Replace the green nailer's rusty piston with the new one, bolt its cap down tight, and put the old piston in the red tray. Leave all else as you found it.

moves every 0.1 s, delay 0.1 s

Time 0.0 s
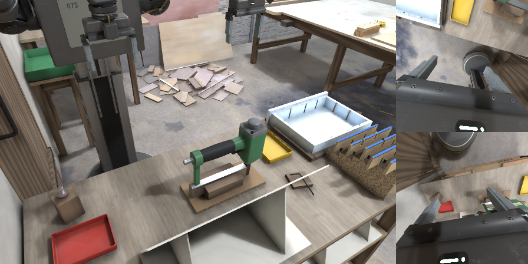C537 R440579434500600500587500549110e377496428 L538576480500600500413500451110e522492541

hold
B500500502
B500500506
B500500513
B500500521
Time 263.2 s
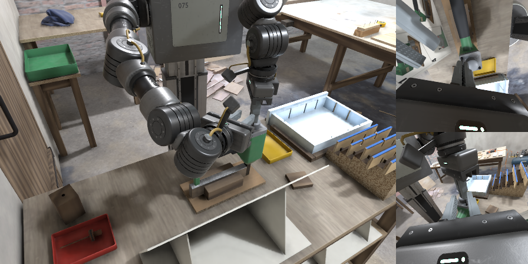C537 R529592391556517581583500444024e455565408 L537605404500600500521500598004e567513457

L500501501499559500500e500499501
L500501501500559500500e500499500
L501501501500559500500e501500500
L501501501500559500500e501500500
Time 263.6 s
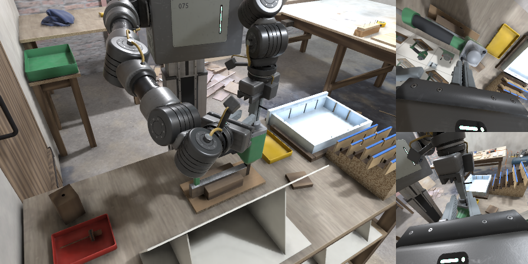C537 R529592391556517581583500444024e455565408 L537605404500600500586500550004e568512458

L501501501500558500500e501500500
L501501501500558500500e501501499
L501501500500559500500e501501499
L501501500501559500500e501503499
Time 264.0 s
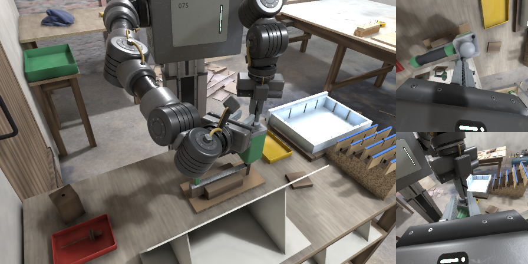C537 R529592391556517581583500444024e455565408 L538605404500600500596500472004e568512458

L500501500501559500500e500502499
L500500500500559500500e500501500
L500500500500559500500e500500500
L500500499500559500500e500502499
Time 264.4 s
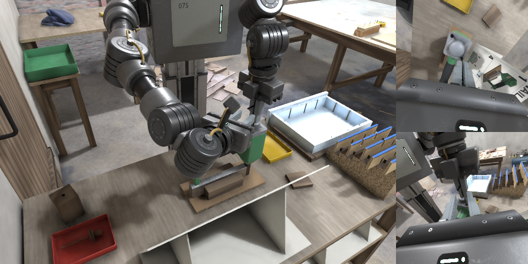C537 R529592391556517581583500444024e455565408 L538605404500600500544500410004e568512458

L500500499501556500500
L500500499501548501500e500501499
L500500500500534500500
L500498500500519500500
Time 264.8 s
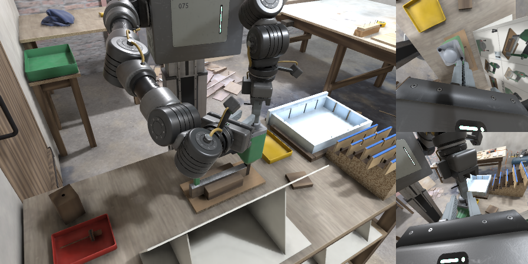C537 R529592391556517581583500444024e455565408 L538605403500600500474500403004e567512457

L500495501500503500500
L500495501500477500500
L500496501500454500500
L500499501500441500500
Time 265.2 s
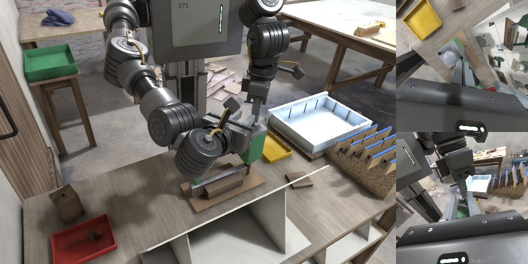C537 R529592391556517581583500444024e455565408 L538604404500600500484500401004e568513457

L500500501500438500500
L499501501500438500500
L499500501500438500500
L499500501500438500500e504509497
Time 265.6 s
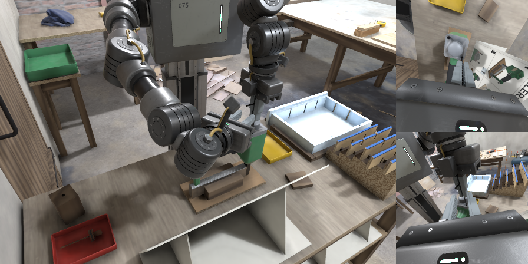C537 R529592391556517581583500444024e455565408 L538604404500600500565500424004e572519455

L500500501500438500500e501504498
L499500500500437500500e499500500
L499500500500441500500e499499500
L499501500500462500500
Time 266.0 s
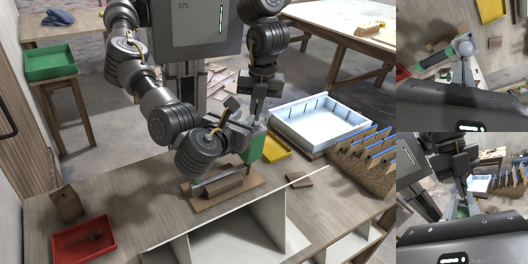C537 R529592391556517581583500444024e455565408 L538604404499600500600501501004e572520454

L500501500e498498500
L500503501e498498500
L500504501500500500500
hold
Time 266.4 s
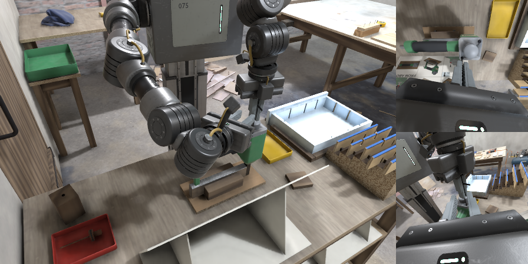C537 R529592391556517581583500444024e455565408 L538605404500600500597500524004e572519455

hold
hold
L500501500500523500500
L500501500500547500500
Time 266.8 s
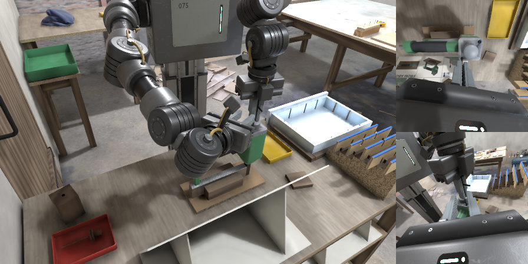C537 R529592391556517581583500444024e455565408 L538605404500600500598500522004e572519455

L500501500500560500500
L500501500500556500500
L500501500500537500500
L500501501500516500500
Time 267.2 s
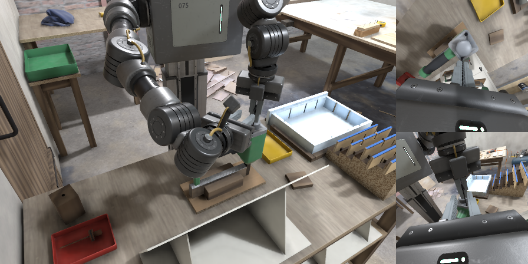C537 R529592391556517581583500444024e455565408 L538605404500600500586500449004e569515456

hold
hold
R503500504500500500496
R506500508500499500500
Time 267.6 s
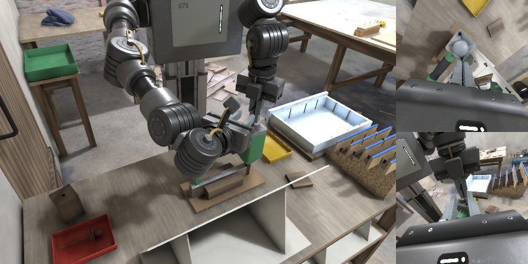C537 R529592391556517581583500444024e455565408 L538605404500600500582500443004e569514457

R509500514500498500500
R512500517500497500507
R512500516
R509499513
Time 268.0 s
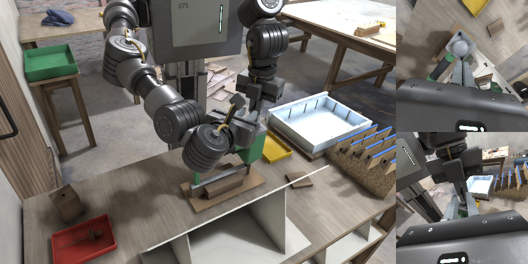C537 R533592397553517583584500446020e455564408 L538605404500600500582500443004e569514457

R505499509500499500500
R503500506
hold
hold
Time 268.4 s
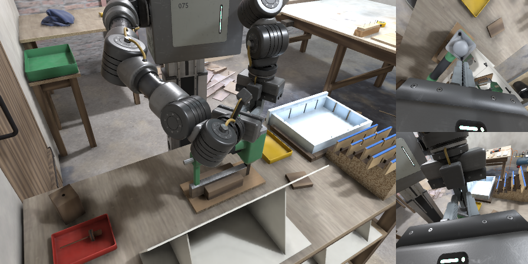C537 R535592400552517584585500447021e454563408 L538605404500600500582500443004e569514457

hold
R500500500500500500480
hold
hold
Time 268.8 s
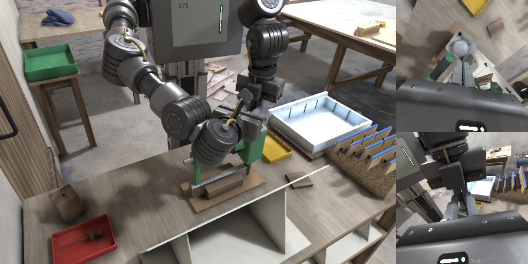C537 R535592400552517584585500447007e454564408 L538605404500600500582500443004e570514457

hold
hold
hold
R500499501500504500500 L499501500500504500500
R500499502500509500500 L500501501500509500500
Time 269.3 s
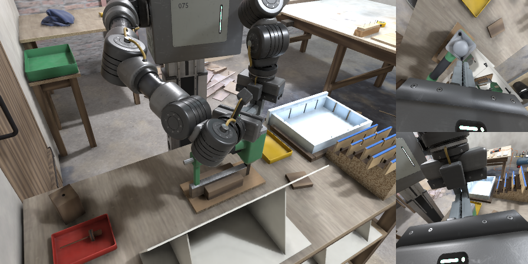C537 R535592400553517583585500447003e452563408 L538605404500600500582500443004e570514457

R499500502500514500500 L499501501500514500500
R499500502500517500500 L499501500500517500500
R499500502500519500500 L499501500500519500500
R499500503500518501500 L499501500500519500500
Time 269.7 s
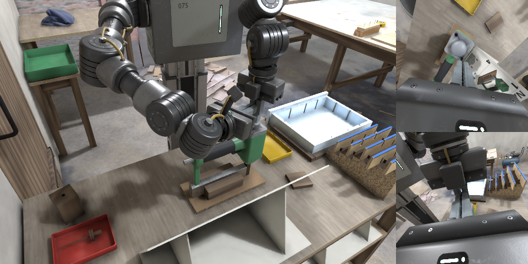C537 R535592401569517570571500430003e434564406 L538605404500600500569500427004e568513457

R499500502500518501500 L499501500500519501500
R500500502500519500500 L499501500500519501500e501501500
R500500503500519500500 L499501500500519501500
R500500503500519500500 L499501500500520501500
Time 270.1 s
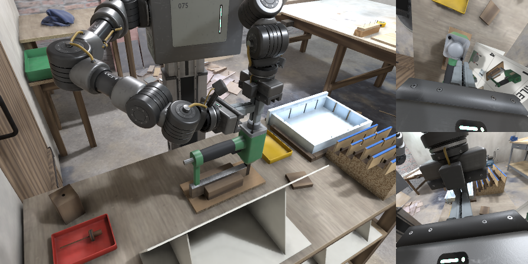C537 R534592402585517550551500414003e418567408 L538605404501600500548499412004e568513458

R500500503500519500500 L499501500500520501500e500501499
R501500502500519500500 L499501500501519501500
R501500502500519500500 L499501500501519501500
R501499502500519500500 L499501500501519501500e501501499
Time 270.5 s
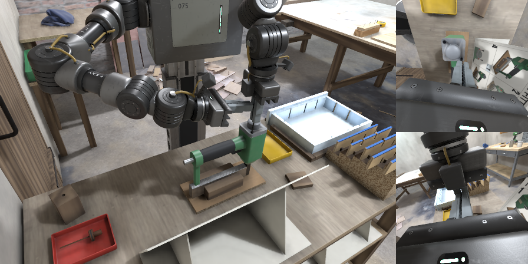C537 R534592403595517525526500403003e407571411 L539605404501600500522500402004e567512458

R501499502500518500500 L499501500500519501500
R501499502500518500500 L499501500501519501500e503504498
R501500502500519500500 L499501500501520501500
R502500502500519500500 L499501500500520501500
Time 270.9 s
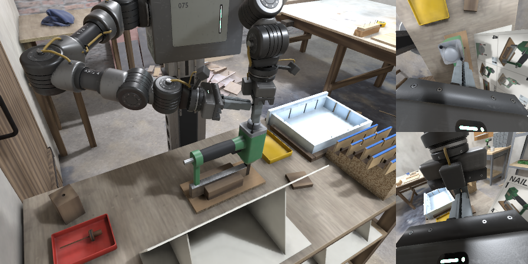C537 R533592404599517499499500400003e403573413 L539605404501600500495500400004e567513457

R502500502500519500500 L499501500500519501500e501502499
R502500502500519500500 L499501500501519501500
R502500502500519500500 L499501500501519501500
R502500502500518500500 L499501500501519501500
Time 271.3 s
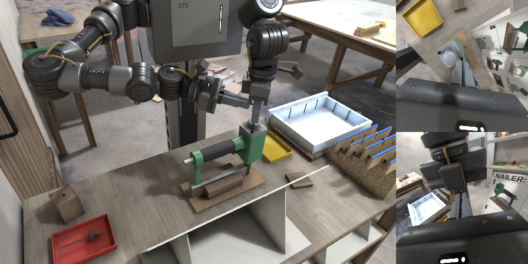C537 R534592405595518473473500404003e405578413 L538605403501600500469500405004e567512458

R502500502500515499500 L499501500501515500500
R502500501500511500500 L500501499501511500500
R501500500500506500500
hold
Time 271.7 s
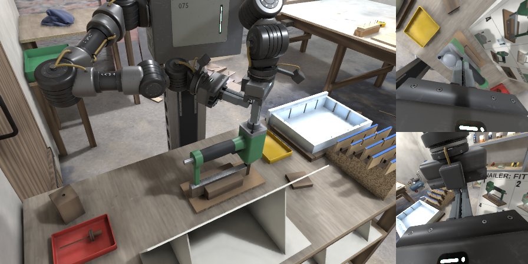C537 R534592405588517456455500410003e410582412 L538605403501600500451501413004e566511458

R501500500
hold
hold
R501500499500496500521 L500501500500495501500
R501500499500492500500 L500501500500491501500
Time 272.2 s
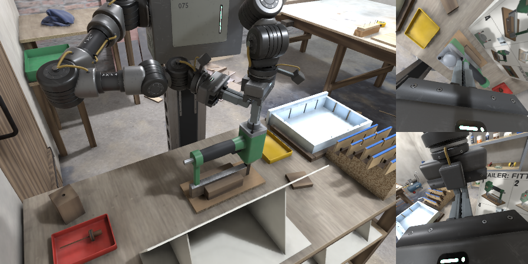C537 R534592405588517456455500411003e409582412 L538605403501600500451501413004e566512458

R501500498500490500500 L500501500500490501500
R500500498500491500500 L500501500500491500500
R497500499 L500501500500494500500
R495499501
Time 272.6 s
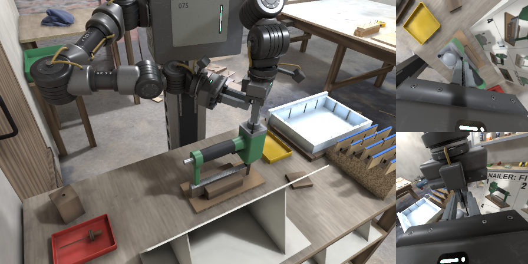C537 R534592405593517467467500406024e405579413 L538605403500600500462500408004e567512458

R489499504
R483499506
R480500507
R482500506
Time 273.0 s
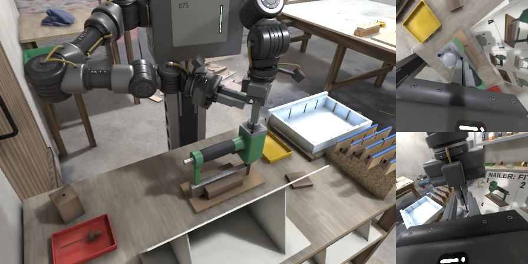C537 R529592407593517467467500406024e399579415 L538605403500600500462500407004e567512458

R489501504 L500501500500499500500
hold
hold
hold
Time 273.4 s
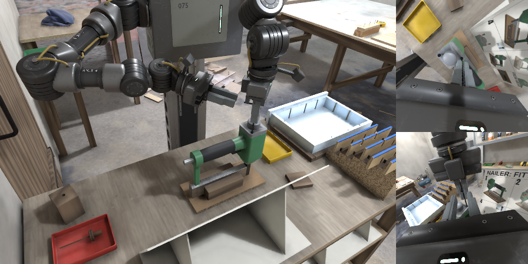C537 R525592408593517468467500406024e397579416 L538605403500600500463500407004e567512458

hold
R499500499500498500500 L500498500500498500500
R497500498500495500500 L500494500500496500500
R497500493500484500500e488484502 L500485500500489500500
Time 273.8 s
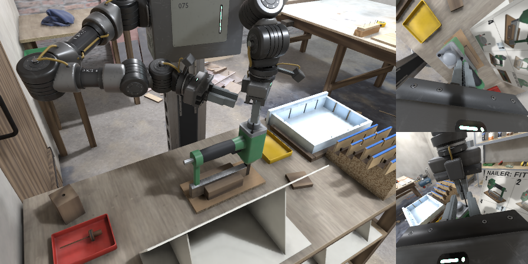C537 R525592408594517469469500405024e395578417 L538605403500600500464500407004e567512458

R497499488500473500500 L500478501500482500500
R498499483500465500500 L500482501500477500500
R500500481500462500500 L500491500500476500500
R503501480500461500500 L501497500500475500500
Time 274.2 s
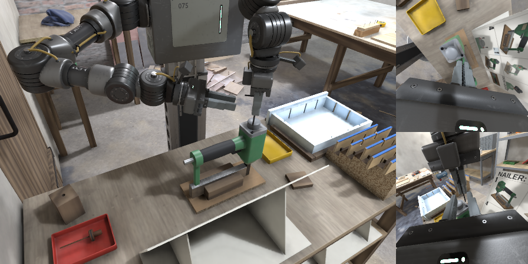C537 R524592403598517506506500400024e396571415 L538598404500600500489500401004e568510459

R505501481500463501500 L501499500500477500500
R507499484500464501500 L501500500500477500500
R508498486500465500500 L500502501500478500500
R508499488500469500500 L500505501500480500500
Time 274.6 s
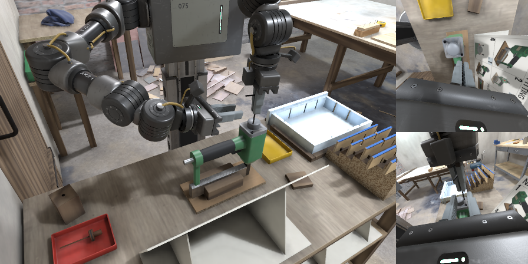C537 R525592395583517554555500416024e422565407 L538598404500600500522500402004e569512458

R509500490500473500500 L500507501500483500500
R509500493500479500500 L500507500500487500500
R507500497500485500500e557508507 L500507500500491500500
R503501500500491500500e532509506 L500504501500495500500
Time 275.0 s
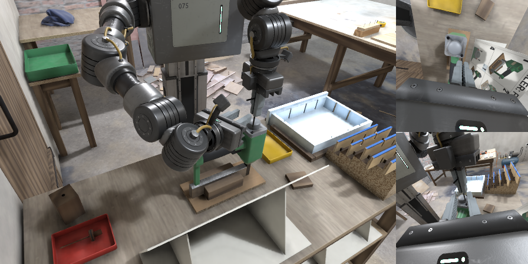C537 R528592391560517578579500439024e451564407 L538600404500600500543500410004e570515457

L499501501
hold
hold
R501500500 L500500500
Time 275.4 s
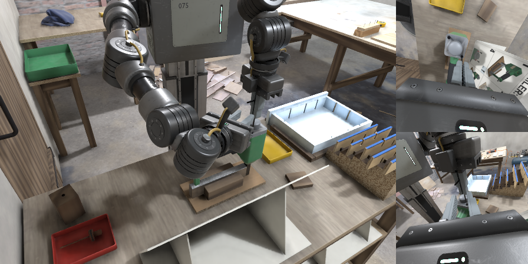C537 R529592391556517581583500444024e454565408 L538601404500600500545500411004e570515456

hold
hold
L500502500500491500500
L500505500500481500500
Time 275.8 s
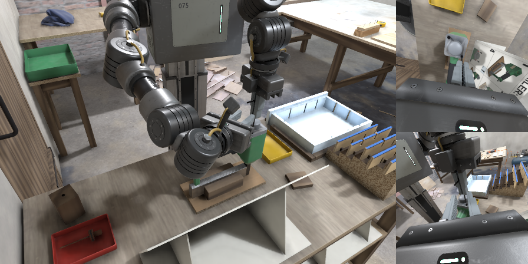C537 R529592391556517581583500444024e455566408 L538601404500600500546500411004e570515456

L500507501500476500500
L500507501500477500500
L500505501500485500500
L500503501
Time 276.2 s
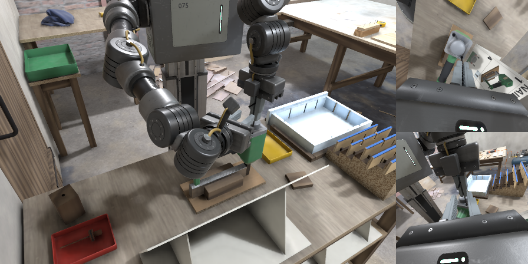C537 R529592391556517581583500444024e455566408 L538604404500600500571500430004e572519455

L500503501
L500504501
hold
hold
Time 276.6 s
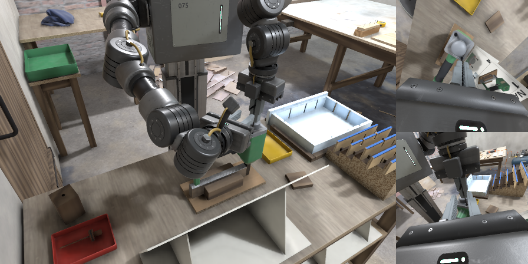C537 R529592391556517581583500444024e455566408 L538605404500600500572500431004e573520455

R502500504500502500496
R505500508500504500500
R507500514500507500500
R509500518499509500500
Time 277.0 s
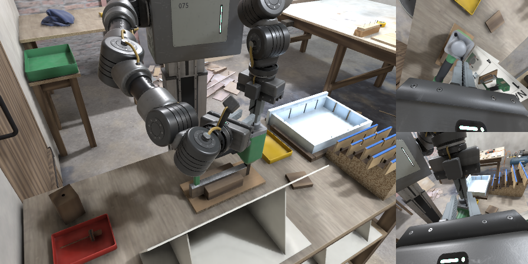C537 R530592393559517579580500441020e448564407 L538605404500600500572500431004e573520455

R509499518499507500500
R510499515500504500500
R509500510
R506500506500501501500
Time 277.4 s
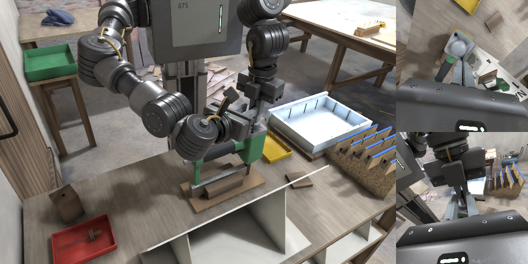C537 R534592400565517574575500434020e440563406 L538605404500600500572500431004e573520455

hold
hold
R500500500
hold
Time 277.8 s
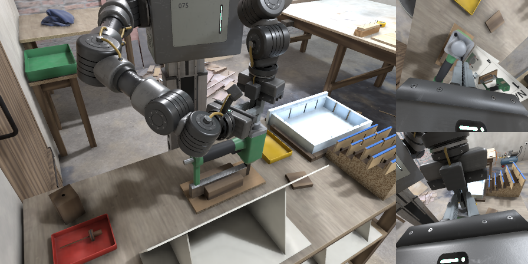C537 R535592401565518574575500434020e440563406 L538605404500600500572500431004e573520455

hold
R500500500500500500480
hold
hold
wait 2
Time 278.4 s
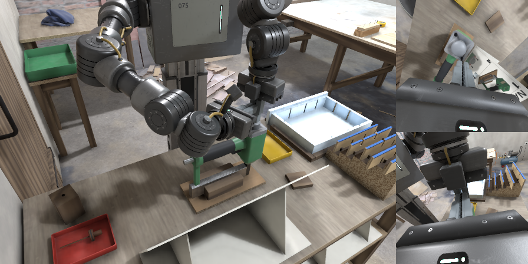C537 R535592401565518574575500434003e440563406 L538605404500600500573500431004e573520455

hold
R500500501500504500500 L500501500500504500500
R500500501500508500500 L500501500500509500500
R499500502500512499500 L500501500500513500500
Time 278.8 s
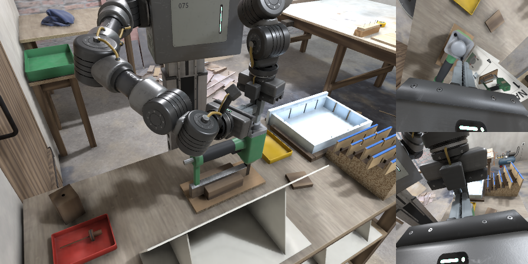C537 R535592401569518570571500430003e436563406 L538605404500600500569500428004e572519455

R499500502500515499500 L500501500500516500500
R499500503500517500500 L500501500500518500500
R499500503501517500500 L500501500500518500500
R500500502500516500500 L500501500500518500500
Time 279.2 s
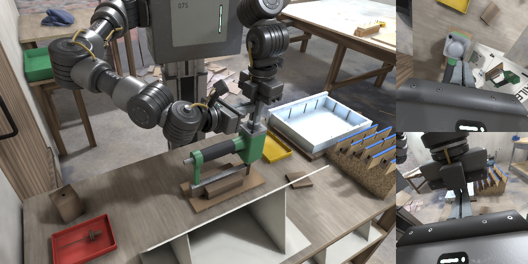C537 R534592401583517552553500415003e421566407 L538605404501600500551500414004e571518455

R501500502500517500500 L500501499500519501500
R501500503500518500500 L500501499500519501500
R500500504500518500500 L500501499500518501500
R501500504500518500500 L500501499500518501500
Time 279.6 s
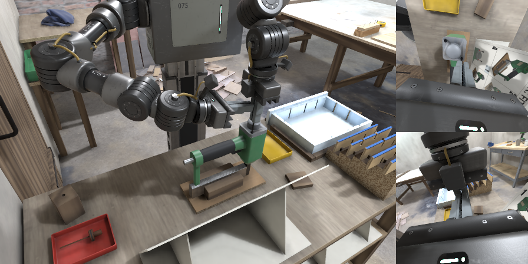C537 R534592402594517531531500405003e410568410 L538605404501600500528500404004e570516456

R501500504501518500500 L501501499500519501500
R501500504501518500500 L500501499500519501500
R501500503500517500500 L500500500500518501500
R501500503500514500500 L500500500500515501500
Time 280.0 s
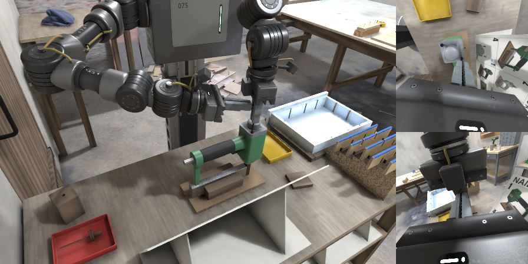C537 R534592403598517507507500400003e404571412 L538605404501600500504500400004e569515456

R501500503500510500500 L500500500500511501500
hold
R501500502500502500500
hold
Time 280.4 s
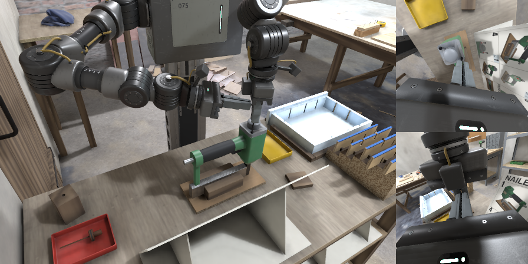C537 R534592403599517499499500400003e403572412 L538605404501600500495500400004e568514457

hold
R502501500500494500521 L500500500500493501500
R502501499500487500500 L501500500500486501500
R502500498500485500500 L501500500500485501500
R501499497500487500500 L501500500499487500500
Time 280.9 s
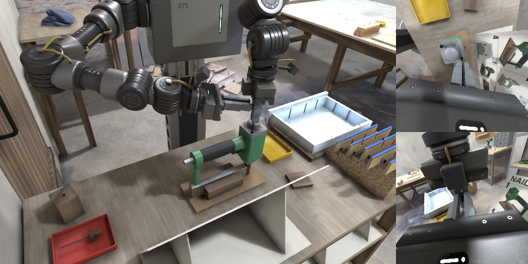C537 R534592403598517513513500401024e405571412 L538605404500600501509501400004e570515456

R498499498500492500500 L500500500500492500500
R495500498
R489501497
R482501496
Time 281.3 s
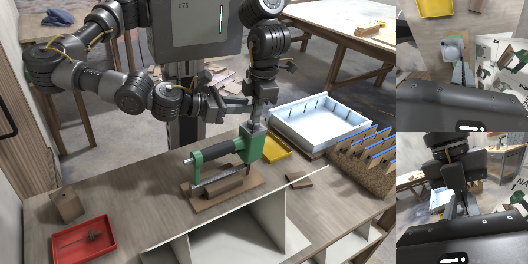C537 R532592402597517520520500402024e405570412 L538605404500600501516501401004e570516456

R479500496
R481499497
R489499498
hold
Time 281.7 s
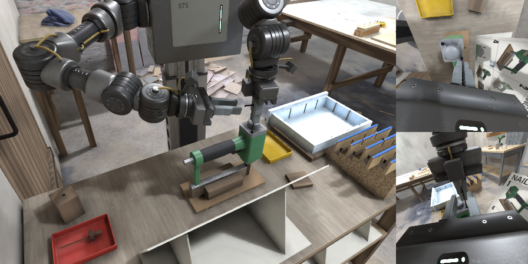C537 R525592401597517519520500402024e399570414 L538605404500600501516501401004e570516456

hold
hold
hold
R498500500504500502504 L500498500
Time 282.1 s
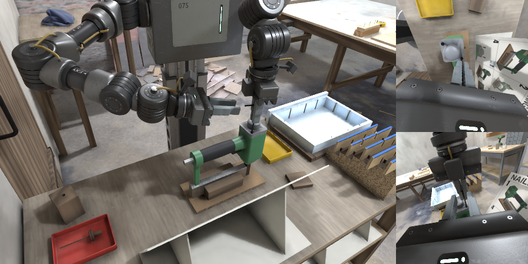C537 R525592401597517520520500402024e399570414 L538605404500600501516501401004e570516456

R495501500508500504500 L500496501
R491501500515501507500 L501490501
R488502500522501510500e494492502 L501486501499500500500
R484502499528501513500e494490502 L500484501
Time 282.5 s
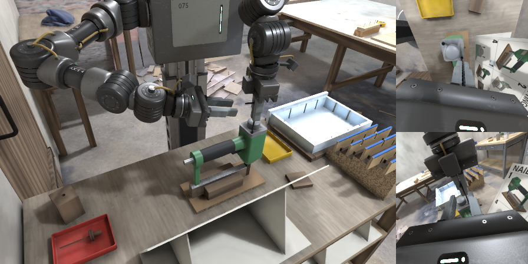C537 R522593401595521523518521404028e397568414 L539602404500600500516500401004e570514457

R482504499532502515500e496491500 L499485501
R480504499535503517500 L499488500
R480504498535504518500 L499493500
R480504498534505519500 L498497500500501500500
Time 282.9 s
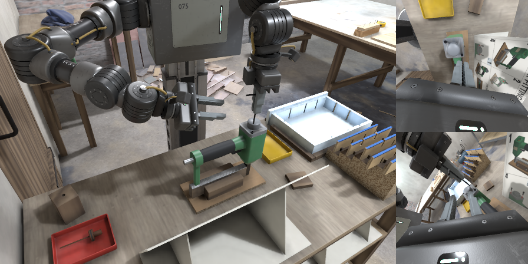C537 R514594400590530531505565424028e395565415 L538597404500600500516500401004e569511459

R481504498534506520500 L496499501499503501500
R481503499533506521500 L487500502496507503500
R480503499532507522500 L477500502492513505500
R479504499531508522500 L465499504488519507500
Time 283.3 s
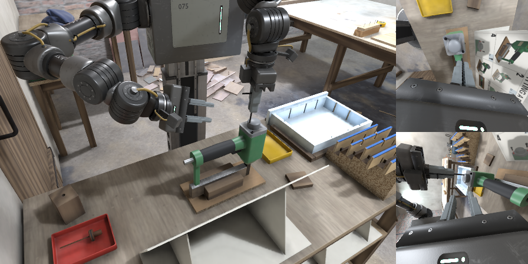C537 R506596399584538539476590463028e395562415 L533597404496600495506495400004e571510459

R479504499531509523500 L455498505484525508500
R479505499530509524500 L448497506481528509500
R480504499529509524500 L445496506479530508500
R481504498528510525500e510484496 L444496505478529507500
